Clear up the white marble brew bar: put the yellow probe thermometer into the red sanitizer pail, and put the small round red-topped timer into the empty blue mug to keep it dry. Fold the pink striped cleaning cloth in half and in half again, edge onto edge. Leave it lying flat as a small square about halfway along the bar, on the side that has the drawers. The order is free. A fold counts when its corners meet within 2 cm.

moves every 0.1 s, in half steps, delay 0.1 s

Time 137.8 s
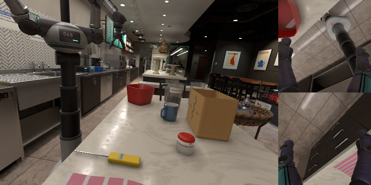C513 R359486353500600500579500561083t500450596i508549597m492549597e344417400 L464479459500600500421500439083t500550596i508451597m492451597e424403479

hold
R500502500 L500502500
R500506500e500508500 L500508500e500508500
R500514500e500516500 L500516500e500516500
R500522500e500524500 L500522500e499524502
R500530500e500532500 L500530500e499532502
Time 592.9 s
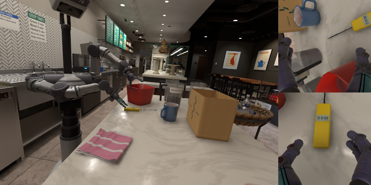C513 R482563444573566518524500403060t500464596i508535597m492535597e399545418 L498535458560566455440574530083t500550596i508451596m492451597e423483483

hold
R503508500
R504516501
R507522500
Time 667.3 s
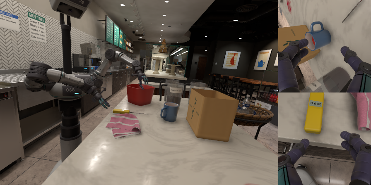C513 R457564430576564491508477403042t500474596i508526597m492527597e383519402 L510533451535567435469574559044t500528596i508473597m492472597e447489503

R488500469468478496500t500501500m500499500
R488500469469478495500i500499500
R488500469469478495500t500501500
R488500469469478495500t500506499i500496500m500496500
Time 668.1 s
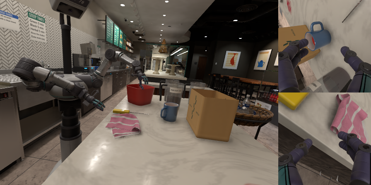C513 R453564418584554490532438429035t500477596i508523597m492524597e375516397 L510533451535567435469574559044t500528596i508473597m492472597e447489503

R486500468469478495500t500499500m500498500
R486500468469478495500t500500501m500499500
R488500469468478496500t500502500i500498500m500498500
R488500469468478496500t500501500i500499500m500499500
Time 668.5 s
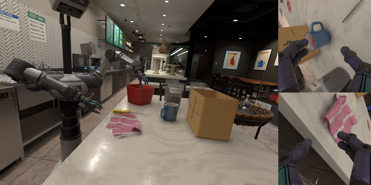C513 R450564410587548493540421454034t500477596i508522597m492523597e368517393 L510533451535567435469574559044t500528596i508473597m492472597e447489503

R488500469469478495500m500499500
R488498469469478495500t500501500i500499500
R488498469469478495500m500498500
R488500469469478495500m500499500
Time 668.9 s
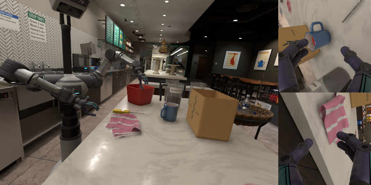C513 R448564403590543497541411480032t500478596i508521597m492522597e363518390 L510533451535567435469574559044t500528596i508473597m492472597e447489503

R488500472472480497500m500499500
R492500477477484498500m500499500
R495498486487490498500
R498500496496496499500
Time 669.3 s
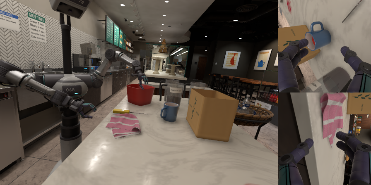C513 R446564398591541501541409500031t500479596i508521597m492521597e359520388 L510533451535567435469574559044t500528596i508473597m492472597e447489503

hold
R500500500
hold
Re496510495
Re490522490
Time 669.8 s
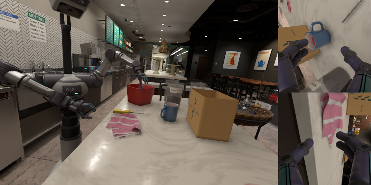C513 R446564398591541501541409500031t500479596i508521597m492521597e359521388 L510533451535567435469574559044t500528596i508473597m492472597e447488503

Re487530488
Re488532489
Re490532490
Re490538490
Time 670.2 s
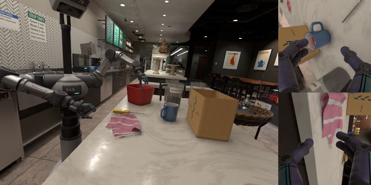C513 R446564398591541501541409500031t500479596i508521597m492521597e356528385 L510533451535567435469574559044t500528596i508473597m492472597e447489503

R502498501e491538491
R514498498500504503500e507520498
R529498494500508507500
R545498493500512510500
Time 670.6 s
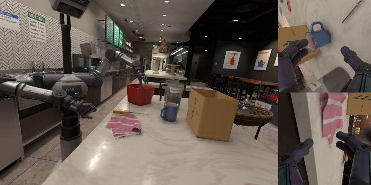C513 R448564398591542499542409499031t500479596i508521597m492521597e358532385 L510533451535567435469574559044t500528596i508473597m492472597e447488503

R554496490502516511500
R559496491503518512500
R561496490502518514500
R560498489502516514500e574480544
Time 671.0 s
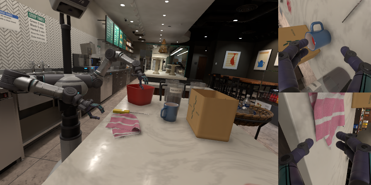C513 R460564396586550490549413492031t500479596i508521597m492521597e373525392 L510533451535567435469574559044t500528596i508473597m492472597e447488503

R560496489501516513500e569490548
R558496488501518513500
R557496490502518511500
R546502494503514510500
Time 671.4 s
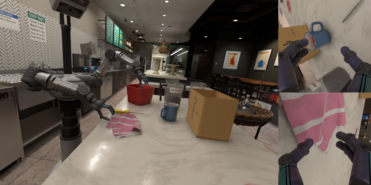C513 R473563393579558480556419485031t500479596i508521597m492521597e387525403 L510533451535567435469574559044t500528596i508473597m492472597e447489503

R534510495502508507500
R524516495
R517522497
R511520498
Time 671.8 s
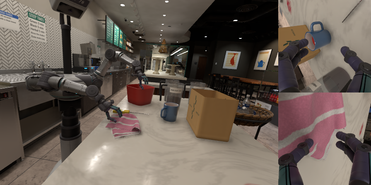C513 R480566393575562477559421481031t500479596i508521597m492521597e393532408 L510533451535567435469574559044t500528596i508473597m492472597e447489503

R507516498
R500508500500502500500
R492502504
R485500507500502500500
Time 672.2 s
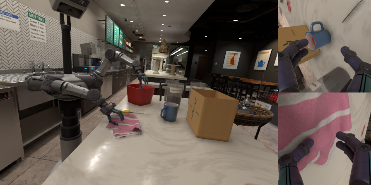C513 R480569393575562476559421481030t500480596i508521597m492521597e393533409 L510533451535567435469574559044t500528596i508473597m492472597e447489503

R480500507500504500500
R477500508500504500500
R477500508500504500500t500498500
R477500508500504500500
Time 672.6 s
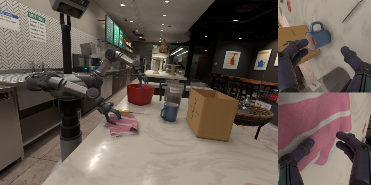C513 R476569394575561474558421480029t500480596i508521597m492521597e390528406 L510533451535567435469574559044t500528596i508473597m492472597e447489503

R476500510500504500500
R477498511t500497501e490472497
R479498509500504500500e492474501
R482500507e493482500
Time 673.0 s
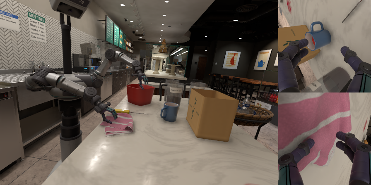C513 R471569396574561472557421478030t500479596i508521597m492521597e387522405 L510533451535567435469574559044t500528596i508473597m492472597e447488503

R486502505500502500500
R490500503
Rt500497500
hold
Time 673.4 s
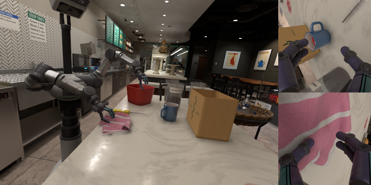C513 R469569397574561471557421478030t500480596i508521597m492521597e386521405 L510533451535567435469574559044t500528596i508473597m492472597e447488503

hold
R496500502t500497500
R490500503500502500500
R485500504
R484500505t500497501
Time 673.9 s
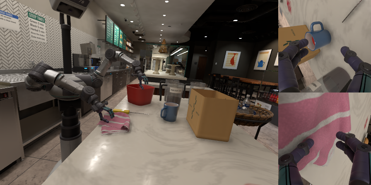C513 R468569397573561471557421477030t500479596i508521597m492521597e385520404 L510533451535567435469574559044t500528596i508473597m492472597e447488503

R481500506
R481500506500502500500t500496501
R485500504
R488498503
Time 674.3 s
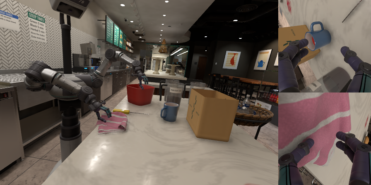C513 R464569398573561470557421477030t500479596i508521597m492521597e383518402 L510533451535567435469574559044t500528596i508473597m492472597e447488503

R490492503
R493484502500500497500
R493474500498500496500
R486472499496500495500t500501500
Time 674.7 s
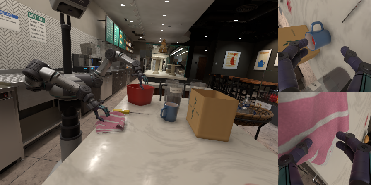C513 R462566399574560470556420477033t500476597i508521597m492521597e381516402 L510533451535567435469574559044t500528596i508473597m492472597e447488503

R474478498498500493500t500502499
R465488497497500490500i500501500m500501500
R456494495495498489500
R451500496495498489500
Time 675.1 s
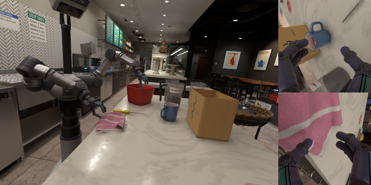C513 R457563398576556469552417478032t500478596i508521597m492521597e376514399 L510533451535567435469574559044t500528596i508473597m492472597e447488503

R450504498495498489500t500499500i500501500m500501500
R453506500495498489500i500501500m500501500
R459514502494498488500
R466524502495498486500t500499500i500501500m500501500
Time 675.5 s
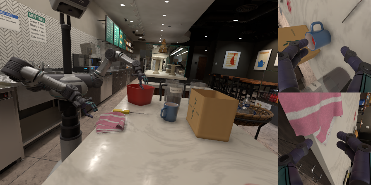C513 R446563397582548468544412483033t500477596i508522597m492522597e365518391 L510533451535567435469574559044t500528596i508473597m492472597e447488503

R474532506495496486500m500501500
R480536507493496485500i500501500m500501500
R485534507495498486500
R488528506497498490500
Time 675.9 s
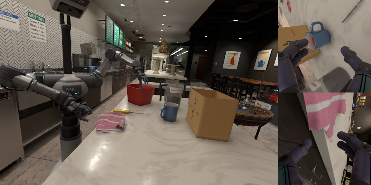C513 R441569398587539468537408487035t500477596i508522597m492522597e362525388 L510533451535567435469574559044t500528596i508473597m492472597e447488503

R493514502498498493500
R497504500
R500500500500500500500
hold
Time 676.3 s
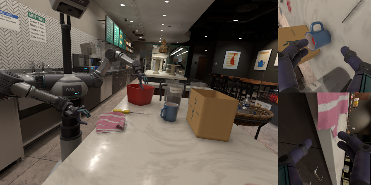C513 R440573399589534469532406488035t500477596i508523597m492523597e361530386 L510533451535567435469574559044t500528596i508473597m492472597e447488503

hold
R507504500500498500500t500498500i500502500m500502500
R517508500
R526512499500496500500t500495500i500504500m500504500e518518503
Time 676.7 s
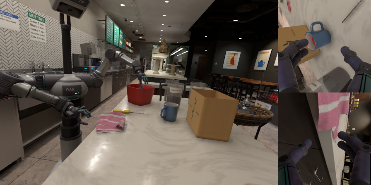C513 R441574399589534469532406489036t500476596i508523597m492523597e362530386 L510533451535567435469574559044t500528596i508473597m492472597e447488503

R530514497500494500500t500498500i500502500m500502500
R531512495t500497500i500503500m500503500
R532506494
R530502492
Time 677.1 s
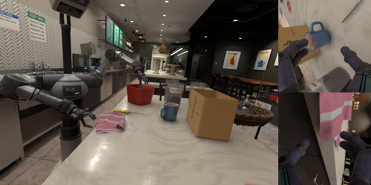C513 R448576398590534472532406489043t500472596i508527597m492527597e367534388 L510533451535567435469574559044t500528596i508473597m492472597e447488503

R528500493t500500501i500499500m500500501
R522496494t500501500i500499500m500499500
R516492495t500502500i500498500m500498500
R507488498t500504500i500497500m500497500
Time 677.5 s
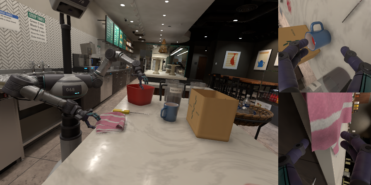C513 R453576397590534472532406489043t500472596i508526597m492527597e370534389 L510533451535567435469574559044t500528596i508473597m492472597e447488503

R500484500t500513498i500490499m500491499
R497484500t500502500i500497500m500497500
R497484500t500503500i500496500m500496500
R497484500t500503500i500497500m500497500
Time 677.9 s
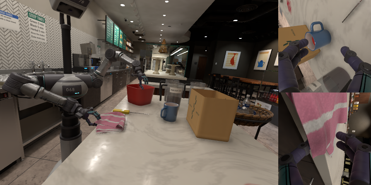C513 R453573397590534472532406489030t500480595i508521596m492521597e370532389 L510533451535567435469574559044t500528596i508473597m492472597e447488503

R496486502t500512497i500491498m500491498
R496490502t500502500i500498500m500498500
R496492499t500506499i500495499m500494499
R497496500t500496502i500502501m500501501
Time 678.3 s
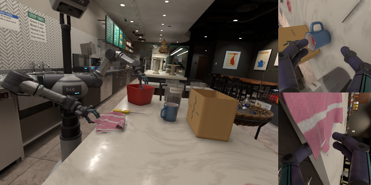C513 R452570397590534472532406489020t500485595i508516596m492516596e369529389 L510533451535567435469574559044t500528596i508473597m492472597e447488503

Rt500497501
hold
hold
Rt500501500i500499500m500499500
R498502499t500504499i500497499m500497499
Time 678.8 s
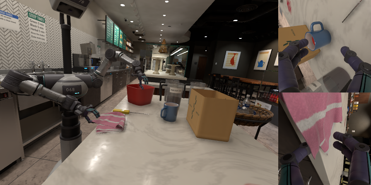C513 R452570397590534472532406489023t500482596i508517597m492517597e369529389 L510533451535567435469574559044t500528596i508473597m492472597e447488503

R497502500t500501500i500499500m500499500
R497504500t500503500i500496500m500496500
R499504502t500503501
R499504502t500504500i500496500m500495500
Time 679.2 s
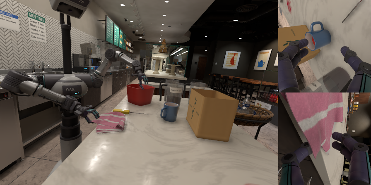C513 R452571397590534472532406489018t500485596i508515596m492514597e369529389 L510533451535567435469574559044t500528596i508473597m492472597e447488503

R497504500t500505500i500496500m500496500
R497504500t500503499i500498500m500498500
Rt500507497i500495498m500495498
R499502502t500502500i500498500m500498500
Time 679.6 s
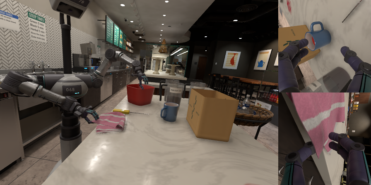C513 R451572397590534472532406489008t500490595i508510596m492510596e369530389 L510533451535567435469574559044t500528596i508473597m492472597e447488503

R497504500t500503501i500496500m500496500
Rm500497501
Rt500503501i500497501m500496501
R500500500t500504500i500496500m500495500
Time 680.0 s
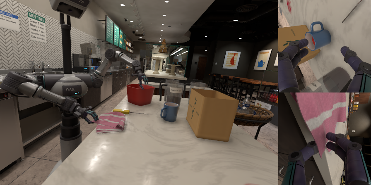C513 R451572397590534472532406489002t500493596i508507596m492506597e369530389 L510533451535567435469574559044t500528596i508473597m492472597e447488503

Rt500505500i500496500m500495500
Rt500505500i500495500m500494500
Rt500506500i500495500m500493500
Rt500507499i500494500m500493499
